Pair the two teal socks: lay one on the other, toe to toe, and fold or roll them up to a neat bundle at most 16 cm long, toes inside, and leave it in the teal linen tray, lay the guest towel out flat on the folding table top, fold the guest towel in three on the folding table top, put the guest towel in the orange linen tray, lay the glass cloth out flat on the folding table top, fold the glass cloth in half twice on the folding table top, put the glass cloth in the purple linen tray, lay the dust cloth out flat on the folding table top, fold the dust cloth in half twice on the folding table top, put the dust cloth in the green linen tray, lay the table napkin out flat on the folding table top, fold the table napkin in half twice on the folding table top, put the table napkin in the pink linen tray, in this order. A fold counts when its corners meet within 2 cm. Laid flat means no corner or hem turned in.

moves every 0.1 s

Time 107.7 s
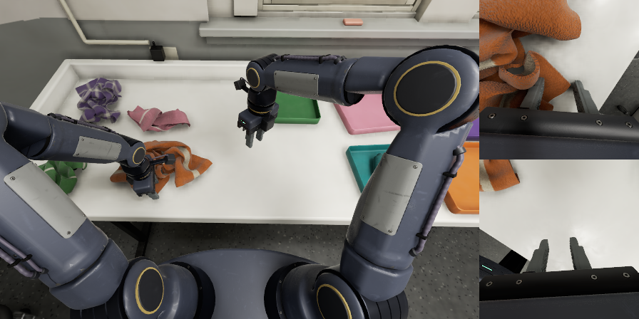C556 R510639359494600494573509568033e559548307 L430672335499600504522504403046e417546293 E500556

hold
L500501499
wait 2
L501501499500500501500
L501501499501499501500
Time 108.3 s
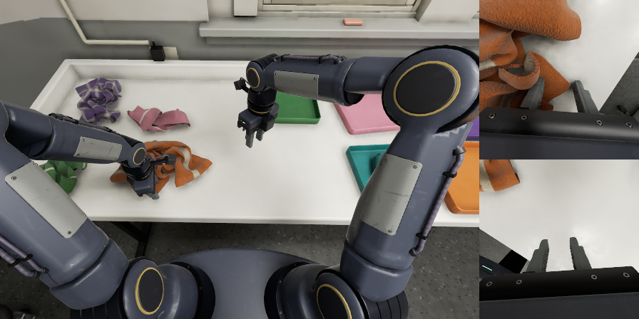C556 R510639359494600494573509568033e559548307 L430672335499600504522504403046e417546293 E500556

L500501499502499501500
L500501499
hold
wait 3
L500502499500500500494
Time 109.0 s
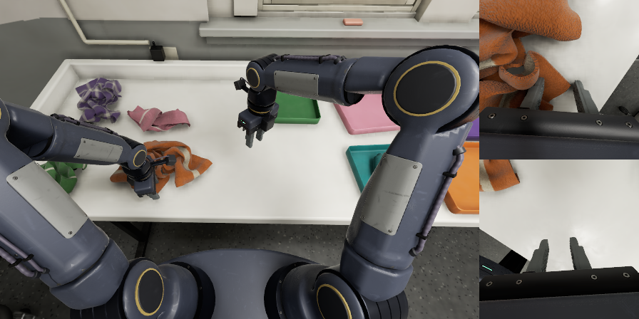C556 R510639359494600494573509568033e559548307 L430672335498600506523506403046e418546293 E500556

L500501501
L500501502501501500489
L499501503
L499501502501500500494
